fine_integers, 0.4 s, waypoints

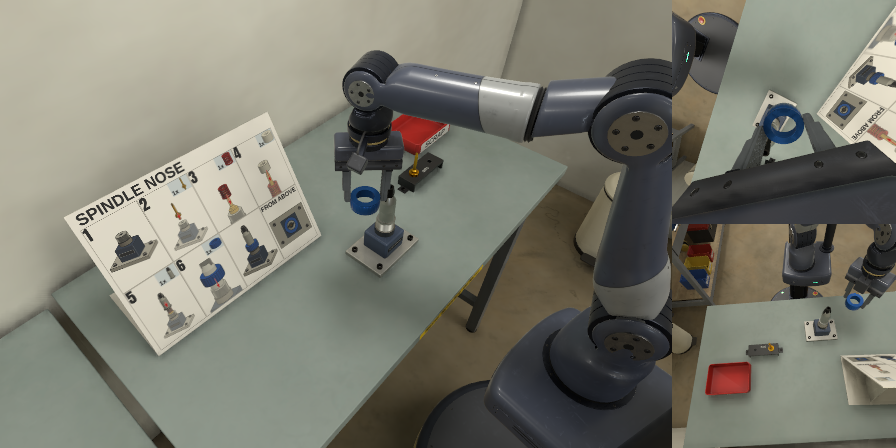R 496 179 226, 0 -1 -100, 62 78 -1, 54. Base. Camera 66 616 800, 52 -44 -73, -65 -76 0
49588,17903,22591,10336,29649,-110,5440,0,0,0

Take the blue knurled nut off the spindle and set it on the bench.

49046,21883,18567,19350,24793,-62,4077,7,-18,1
